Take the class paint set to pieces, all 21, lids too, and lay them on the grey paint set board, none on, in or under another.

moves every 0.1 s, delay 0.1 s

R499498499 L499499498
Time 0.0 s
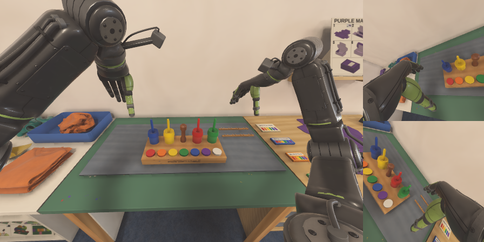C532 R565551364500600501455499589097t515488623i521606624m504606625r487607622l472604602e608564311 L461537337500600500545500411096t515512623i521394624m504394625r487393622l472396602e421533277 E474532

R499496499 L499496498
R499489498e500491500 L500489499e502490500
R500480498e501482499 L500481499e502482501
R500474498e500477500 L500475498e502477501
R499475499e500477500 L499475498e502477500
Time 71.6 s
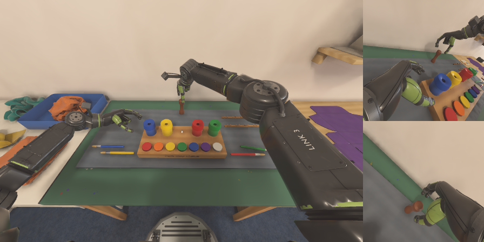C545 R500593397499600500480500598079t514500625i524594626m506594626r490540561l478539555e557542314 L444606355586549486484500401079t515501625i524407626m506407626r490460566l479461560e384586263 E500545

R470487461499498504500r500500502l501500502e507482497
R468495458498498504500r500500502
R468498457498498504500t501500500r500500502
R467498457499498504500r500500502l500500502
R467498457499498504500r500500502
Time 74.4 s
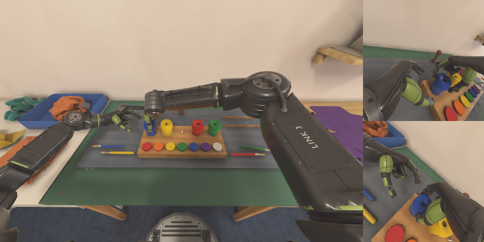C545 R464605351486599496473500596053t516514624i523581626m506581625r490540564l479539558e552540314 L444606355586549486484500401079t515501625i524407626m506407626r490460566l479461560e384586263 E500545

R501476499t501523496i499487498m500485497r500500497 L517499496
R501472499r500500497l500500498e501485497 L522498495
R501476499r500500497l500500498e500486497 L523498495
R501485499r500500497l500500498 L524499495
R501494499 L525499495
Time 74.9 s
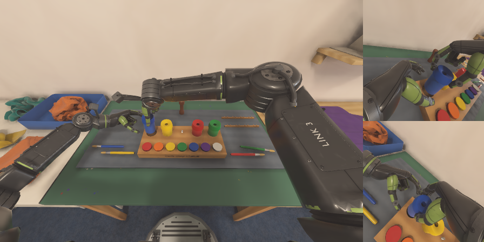C545 R464594351485599496473500596051t516514625i523579625m506580625r490540560l479540554e553534313 L453606353586549486484500401079t515501625i524407626m506407626r490460566l479461560e384587263 E500545

Ri499489499r500501497l500501498 L524499495
L519498496
L511498497
Rt500524496r499501499l500501499
hold
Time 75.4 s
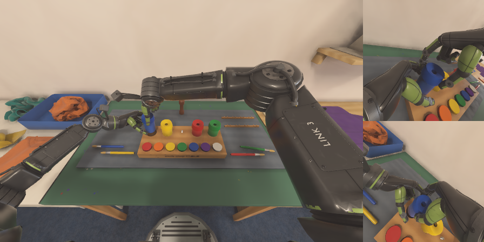C545 R464594351486599496473500596051t516514625i523579626m506580625r490541557l478541552e553534313 L462606352586550486484500401079t515501625i524407626m506407626r490460566l479461560e385588265 E500545

hold
Rt500528494i499487498m500484496r500501499l500500499 Lt500489500i500511500m500512500
Rt500529494
Rt501529493i499486498r500502499 Lt500490500i500510500m500512500
Rm500483496 Lt500490500i500511500m500512500
Lt500490500i500512500m500512500
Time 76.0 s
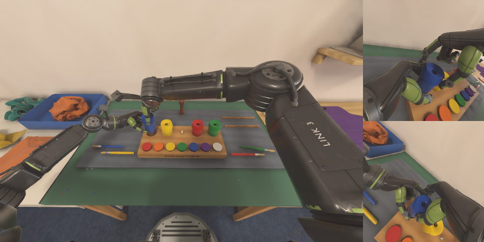C545 R464594351486599496473500596051t515514624i524579625m506580625r490543556l478542551e553534313 L462606352586549486484500401055t515489625i524419626m506420626r490460566l479461560e385588265 E500545

Ri499487498 Lt500491500i500512500m500500499
Lt500496499i500502499m500503498
Lt501485497i499506498m500508497r500499498l500500498
Lt502475494i498512497m500514496r500500497l500500497
Lt502473494i498514497m499515496l501500497
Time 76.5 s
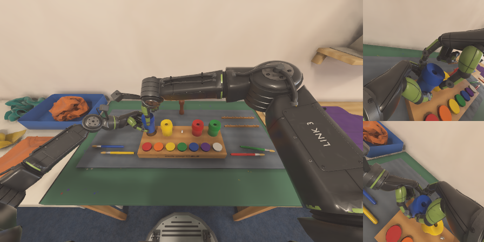C545 R464594351485599496473500596051t515514624i524578625m506580626r490543556l478542551e553534313 L462606352586550486484500401046t515485624i524425625m506424625r490460565l479461559e385588265 E500545

R501496500 Lt502471494i498516497m499517496r500500497l501499497
R501490499 Li499516497r500500497
R501482500 Lr500500497l500500498
R502474501 Lt501470493r500500497l500500498
R512477507
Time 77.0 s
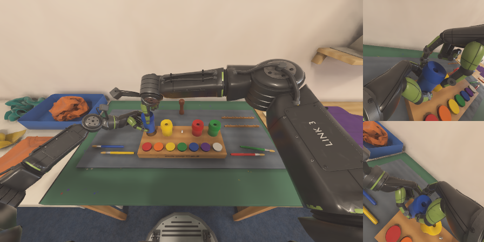C545 R464589351485599496473500596051t514514624i524578625m506580626r490543556l478542551e553531312 L462606352586550486484500401044t516485625i524426625m506426625r491460560l479461555e385588265 E500545

R528486518500502500500e519495499 Lr499499497l500499498
R540496527500503500500e526501500 L496499499
R544503530500503500500e527506501 L486498499500499500500
R545506531500504500500t503530494i498487498m500483495e526509501 L472499499r500499499l500499499
R544506531500504500500e525511500 L459499499500498500500
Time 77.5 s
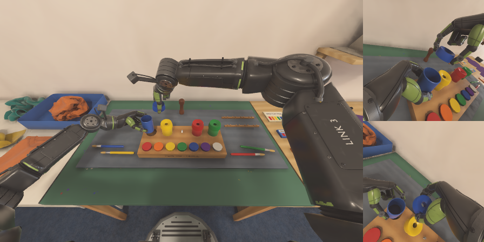C545 R481585364485599496477500597051t514514624i524578625m506580626r490543556l478542551e566532312 L457606352586549487485500401044t516485625i524426625m506426625r490459557l479459552e383587262 E500545

R545507531500504500500e523511499 L457505499
R545506531500503500500e521509498 L463514499500499500500t501470493r500498499
R545507531500503500500 L477523499500499500500
R545507532501504500500 L490527499
R545508531501504500500 L499526499
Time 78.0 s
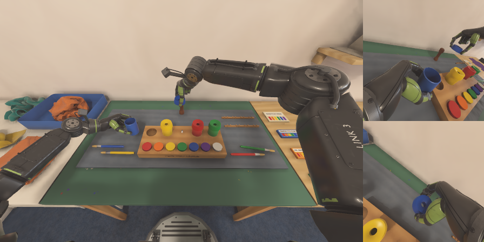C545 R504589382485599497483500599051t515513624i524578625m506580625r490543556l478542551e578538312 L439614352586549489488500401044t515485624i524426625m506426625r490457556l478459551e383589258 E500545

R545509530500504500500 L501519499
R540517527500503500500 L501511499
R534530522501503500500e501519503
R523542515e499523502
R512549507e496526503 L501499499
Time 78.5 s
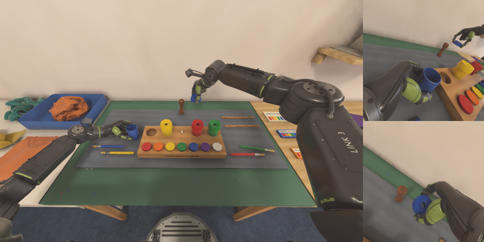C545 R525600397485599498489500599051t515513624i524578625m506580625r490543556l478542551e580548312 L439621351586549489488500401044t515485624i524426625m506426625r490457556l478459551e384592258 E500545

R504549501
R501543499
R501534498
R501523498
R501513499
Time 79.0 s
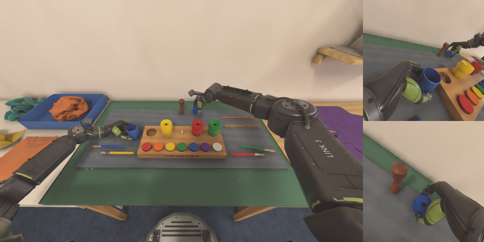C545 R526623398485599499489500599051t515513624i524578625m506580625r490543556l478542551e578559312 L439622351586549489488500401044t515485624i524426625m506426625r490457556l478459551e384592258 E500545

hold
R501504498i499488498m500486497
hold
hold
hold
hold
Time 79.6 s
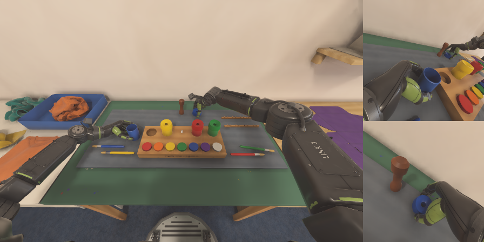C545 R526624399485599500489498599051t516513625i524577625m506578624r490543556l478542551e578560313 L439622352586549489488500401044t515485624i524426625m506426625r490457556l478459551e385592258 E500545

L501499501
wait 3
Rt500516498i499494499m500493499 L501498499t501484498i499507499m500508498
R501501498t500499500i500499500m500499500 Lt501500500i500501500m500501500
R501491498t500498500i500502500m500502500 Lt500502500i500498500m500498500
R501477498t500497500i500505500m500504500 L500496500t500503500i500496500m500496500
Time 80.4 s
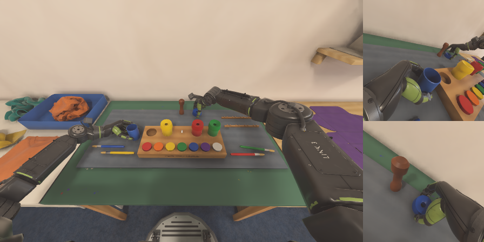C545 R526624399485599499489499599055t516509625i524578625m506579624r490543556l478542551e578559313 L439621352586549489488499401048t516488625i524425626m506425626r490457556l478459551e385592258 E500545

R500460499t500492500i500512500m500511501r500499502l500499501e504477500 L496486500t500508500i500488500m500488500r500501502l500501502e495491501
R501450498t499488500i500515500m500515501r500496504l501498505 L492475499t500519499i500478499m500478499r500503503l500501504
R506446493499500502500t499492500i500510500m500510501r500499505l501499504 L491462499t500515500i500482500r500502506l500501503
R513450487499499506500m500504500r500499503l501498504 L495452500t500508500r500501503l501501505
R525462479498499510500r500501504l500499504 L504447500501500502500m500498500r500500502
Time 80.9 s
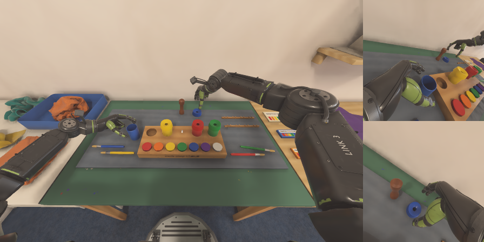C545 R529599396481598498489499599080t515499625i524594625m506594625r490541561l479540555e586547310 L436606352586549489488500401088t515505625i524402626m506402625r490460561l478460556e381584258 E500545

R535475470498498514500t500501500l500500504e552497475 L515449499501500503500r500500502l501501504
R541487464498498517500r500500503e557504467 L530461499501501506500l500500502
R542494461497498518500r500500502 L544474499502502510500r500500502
R542499461497498518500l501500501 L553487499503502512500r500500502
R542499462497497519500r500499501 L555494499503502513500r500500502
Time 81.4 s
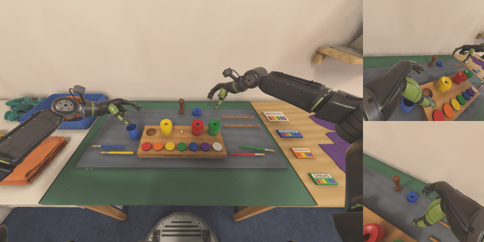C545 R545592380457590494486500599080t515500625i524594625m506594625r490541565l478539559e609548297 L450589353580560489486501401088t515505625i524402626m506402625r490460564l479461559e379577263 E500545

R542500461497497518500r500499501 L556497498503502513500r500500502e517496533
R540501462497498518500 L556497499503501513500
R532506465497498519500 L556498499503501513500
R523513470497498519500 L555498499503502513500
R509523479497499518500 L555498500503502513500
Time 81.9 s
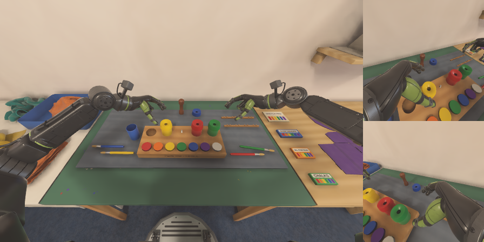C545 R564594359427567487482500598079t515500625i524594625m506594625r490540566l479539560e629560271 L482589353560579490482501402088t515505625i524402626m506402625r490460566l479461559e393576286 E500545

R496529488497500516500 L555498499503501513500
R490527494497500513500 L555498499503501513500
R491519496498500509500 L554498499504502513500
R494509498500500505500 L555498499504502513500e555483531
R497502498 L555498499503502513500e560479527
